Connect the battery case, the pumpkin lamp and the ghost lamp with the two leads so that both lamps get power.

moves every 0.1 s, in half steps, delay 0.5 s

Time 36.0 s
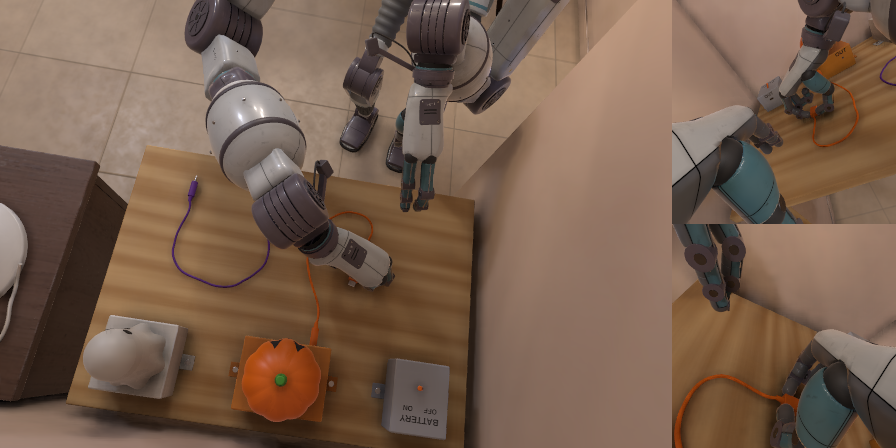C573 R526700287505600497588494453005t524540633i527573635m509556579e461677399 L547684332502599484495516598119t521514652i530370654m506370654e606721410

R565474452496484501500
R574492446494482502500
R575504443496484501500
R569508443496486501500
R552506442496490501500
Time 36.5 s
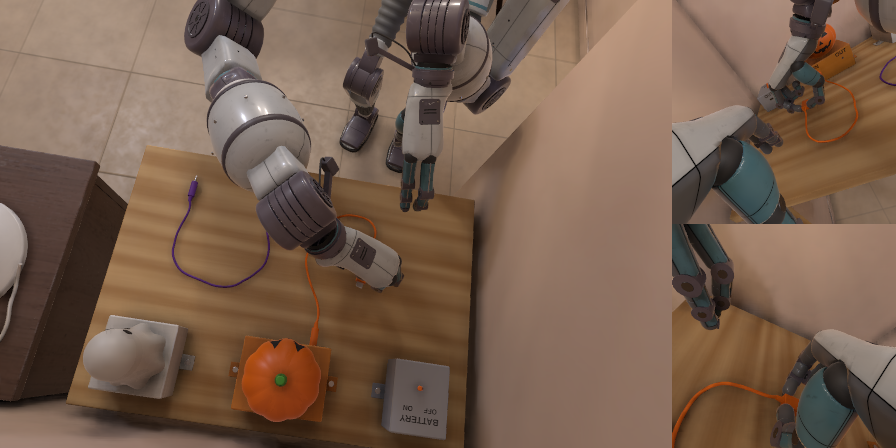C573 R531692283505600496590494457005t524540633i527573635m509556579e465672390 L547684332502599483495517598119t521514652i530370654m506370654e606721410

R533506439496492501500
R515508442
R503508451e523462471
R495504468e505468482
Re496484493
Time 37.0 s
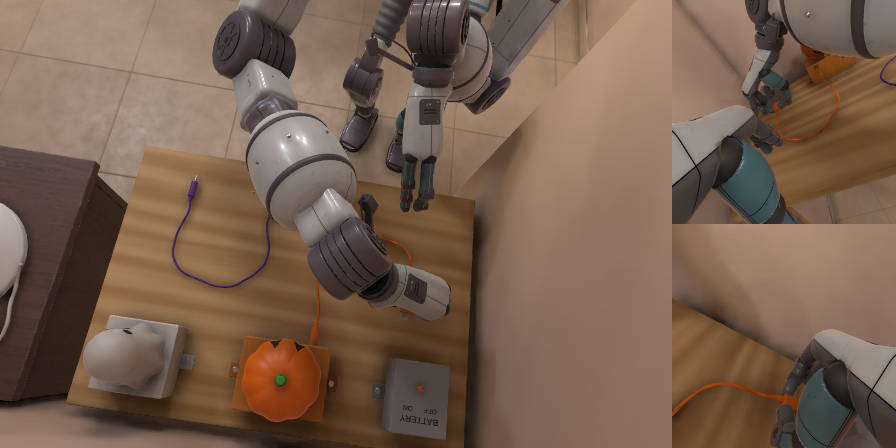C573 R548691270505600495595494470005t524540633i527573635m509556579e479666377 L547684332502599483495517598119t521514652i530370654m506370654e606721410

R498500499
hold
R500500500498500501500
hold
hold
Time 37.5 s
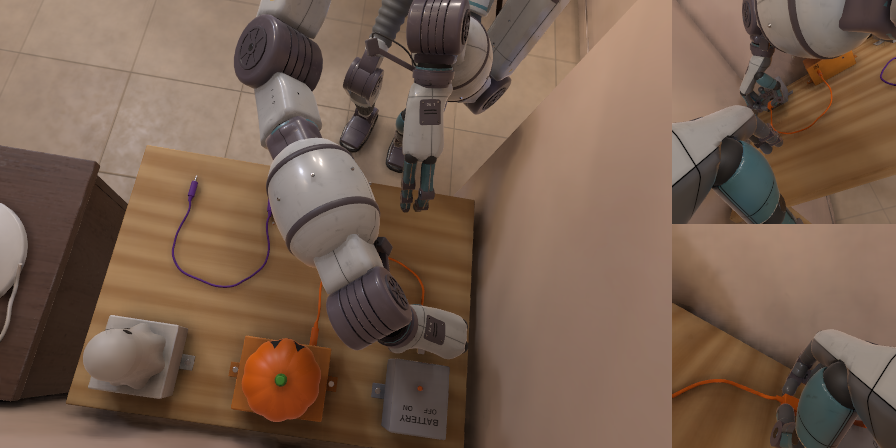C573 R552692257505600494596494474005t524540633i527573635m509556579e488656368 L547684332502599484495517598119t521514652i530370654m506370654e606721410

R498500494t501512495
R498500492t501511496i502488494
R498498492i502489494
R498500494t501510496e496486495
Re495488495
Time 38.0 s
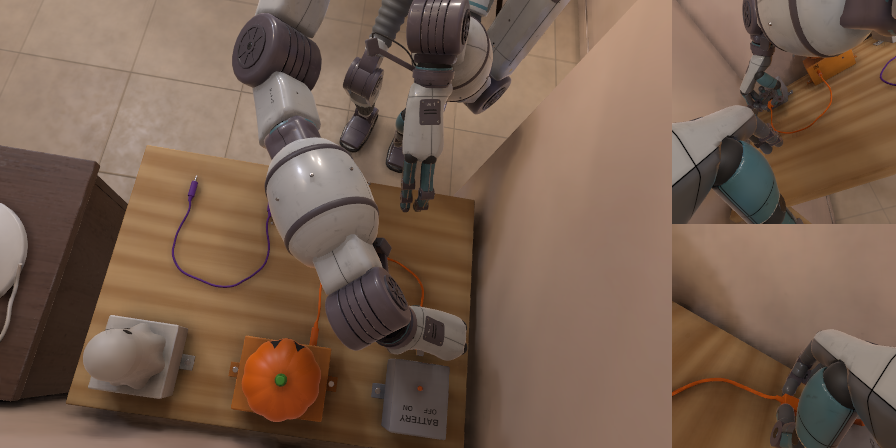C573 R552692257504600493596494474005t524540633i527573635m509556579e488656368 L547684332502599484495516598119t521514652i530370654m506370654e606721410

hold
hold
Ri502490494
hold
R499500498
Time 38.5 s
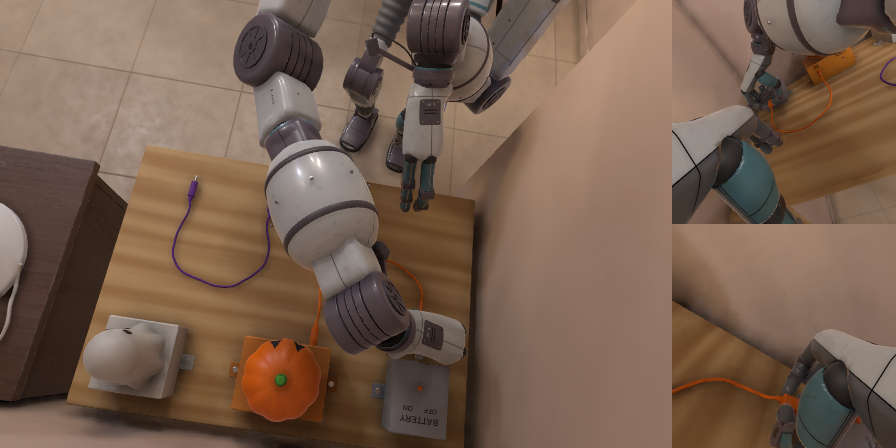C573 R551692255504600493596494474005t524540633i527573635m509556579e488654367 L547684332502599484495517598119t521514652i530370654m506370654e606721410

R499500496
R500498492
R500500492e497482490
R500500492500498500500e495478491
R497498490e496480493
hold
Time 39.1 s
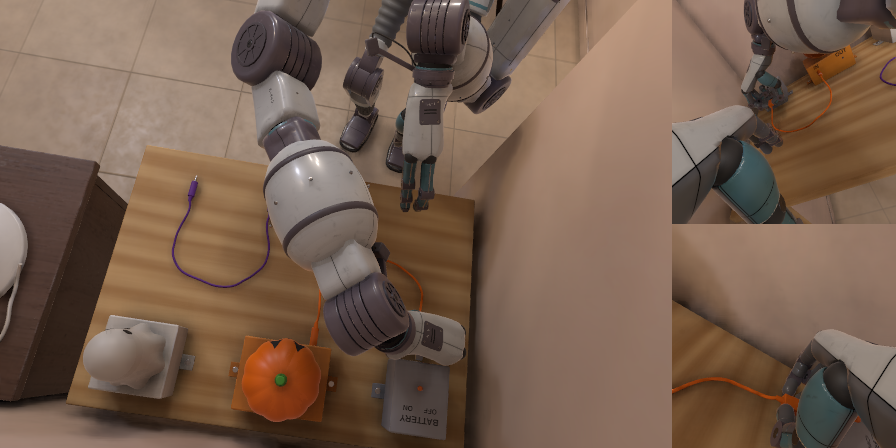C573 R551692255504600493596494474005t524540633i527573635m509556579e488654367 L547684332502599484495517598119t521514652i530370654m506370654e606721410

hold
hold
R496498495486502502500
R496496495470504504500
R495494497464504504500
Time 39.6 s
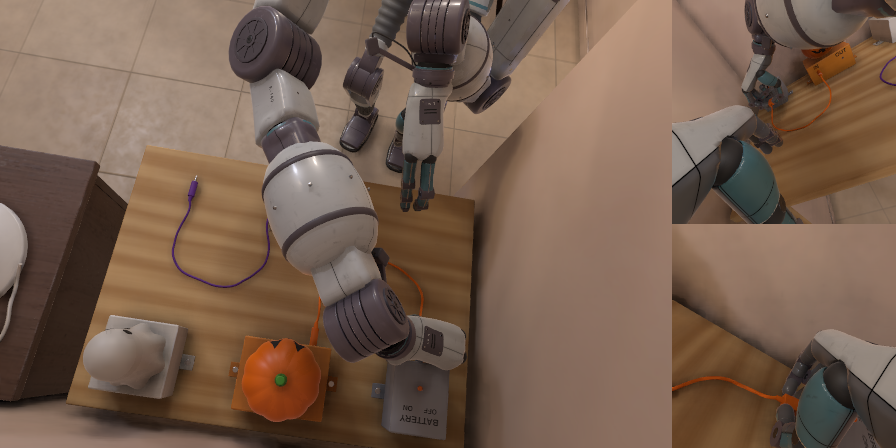C573 R551692253504600493597494475005t524539633i527573635m509556579e487650365 L547684332502599483495517598119t521514652i530370654m506370654e606721410

R496496499462504505500
R498498499462502505500
R498498501464502504500
R498496499476502503500
Rt501509497
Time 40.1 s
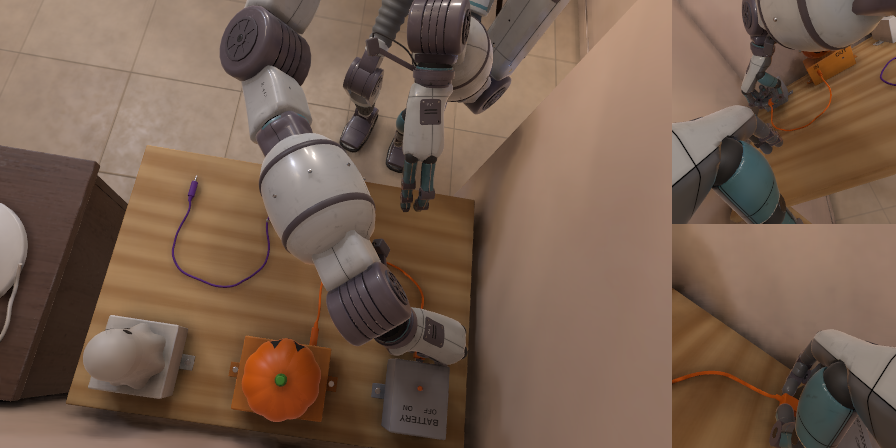C573 R551692252502598479596493474005t525539633i527573635m509556579e483653368 L547684332502599484495516598119t521514652i530370654m506370654e606721410

hold
hold
R496500499t501514495i503485492
R495500497t502516493i504483490
R494500493t502517493i504482490
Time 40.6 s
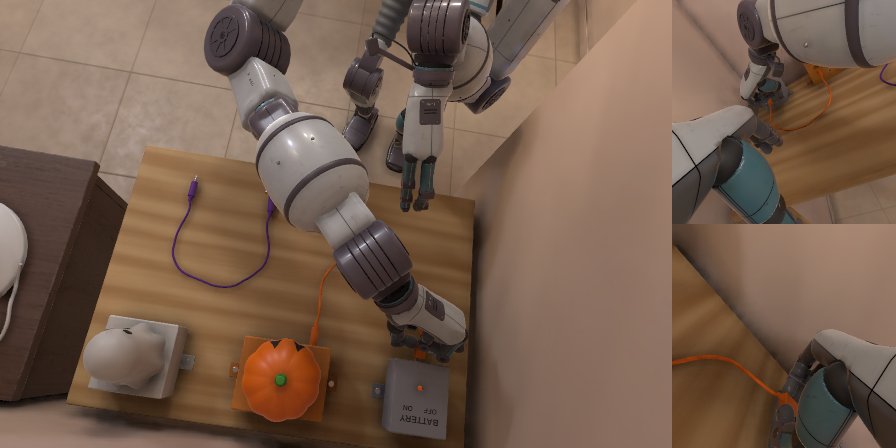C573 R551690251498589454596490475005t524540632i527573635m509556579e474663377 L547684332502599484495516599119t521514652i530370654m506370654e606721410

R493500491
R490500488e498490494
R489502484
R491500482
R491502484
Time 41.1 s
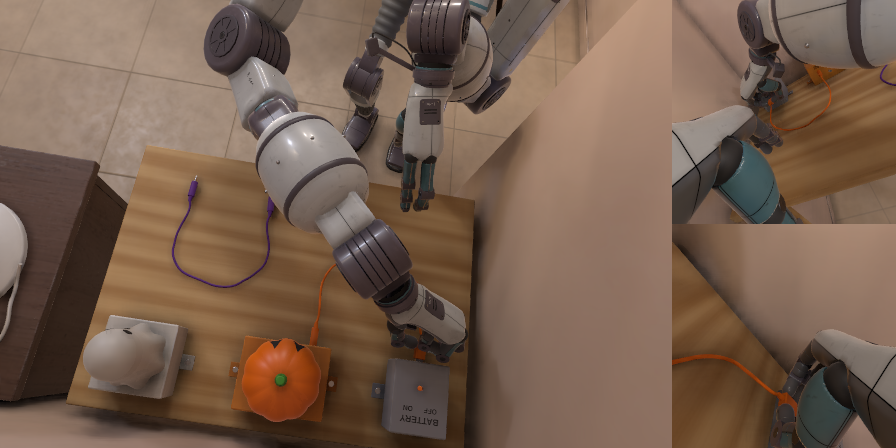C573 R551691251498589454596489475004t524540633i527573635m509556579e474663378 L547684332502599484495517598119t521514652i530370654m506370654e606721410

R491500482
R493500481t501518492
R491500482
R489502482
hold
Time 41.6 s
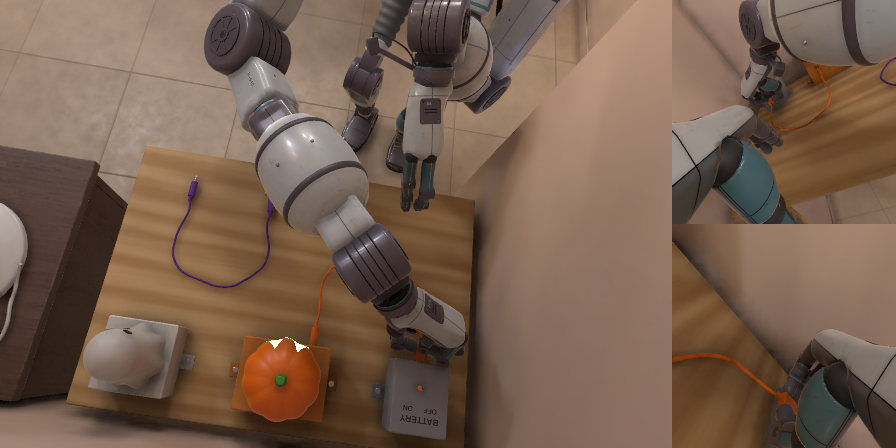C573 R550690250498589454596489476004t525540633i527573635m509556579e475662377 L547684332502599483495517598119t521514652i530370654m506370654e606721410

R492502486
R493502491
R493502496
R493502498
hold
hold
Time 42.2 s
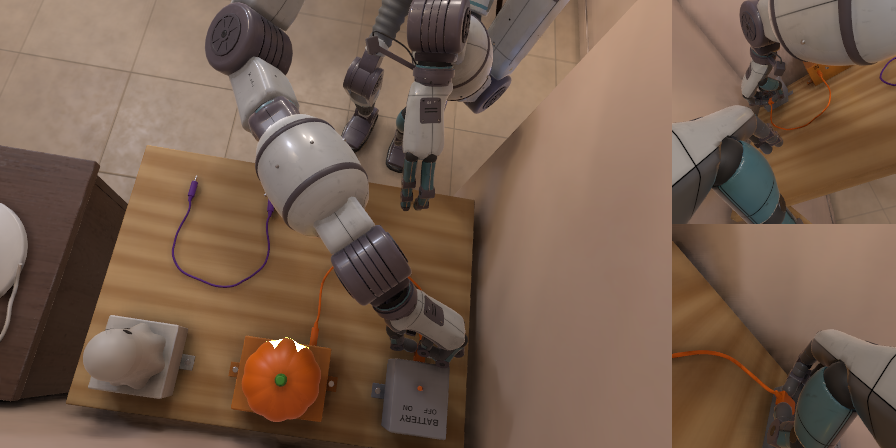C573 R550690249498588453596489476004t528540633i527573635m509556579e475661376 L547684332502599483495517598119t521514652i530370654m506370654e606721410

Rt500509496i502490495
Rt501500500i500499500
Rt500499500i500501500
hold
Rt500499500i500501500
Rt500499500
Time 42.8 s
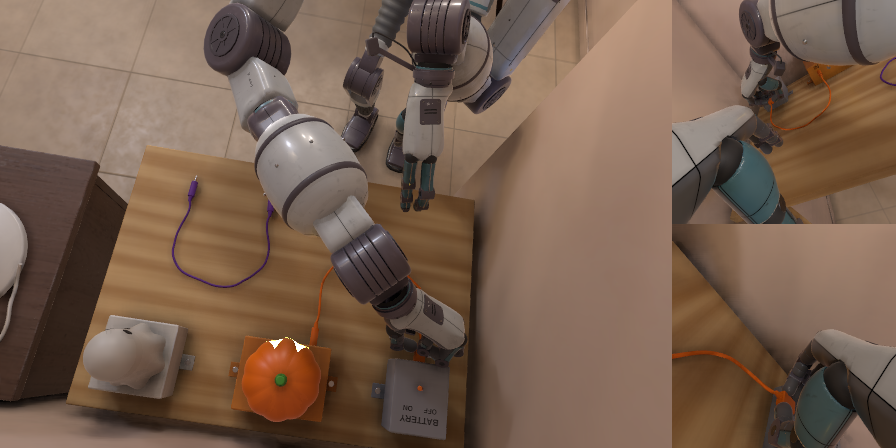C573 R550690250498588453596489476004t527540633i527573636m509556579e475662377 L547684332502599484495517598119t521514652i530370654m506370654e606721410

Rt500494501i499505499m500500501
Rt498495500i499507499m500499506
Rt498497500i499506499m500500507
Rt498501500i500501500m500499505
Rt498502500m500498508
